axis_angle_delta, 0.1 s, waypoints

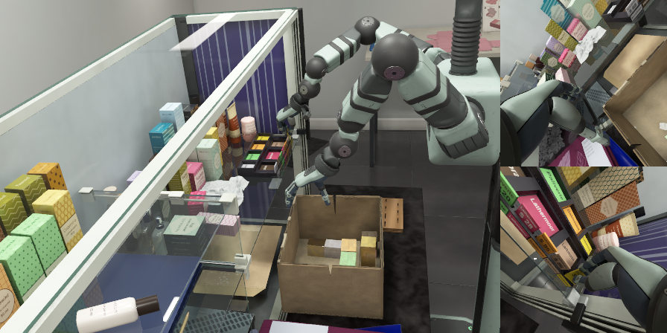R 582 -241 353, -3 -23 -97, 100 -3 -3, 0, tips 12 33 104, 17 44 105, 4 47 106, -11 41 102. L 436 225 368, 1 1 -100, -100 -1 -1, 81, tips 13 10 103, 18 -89 104, 3 -89 105, -11 -90 102. Base. Camera 221 1354 1093, 27 -84 -46, -96 -25 -11

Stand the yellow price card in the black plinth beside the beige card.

right position: 0.2 0.1 -0.1; rotation: 0.42 -0.88 0.24 0.3; thumb: 0.2 0.8 -0.3; index: 0.0 -0.4 -0.2; middle: 0.0 -0.3 -0.2; ring: 0.0 0.1 0.0
left position: 0.0 0.1 0.0; rotation: -0.34 0.68 -0.65 0.7
base: 0.1 -0.1 0.0
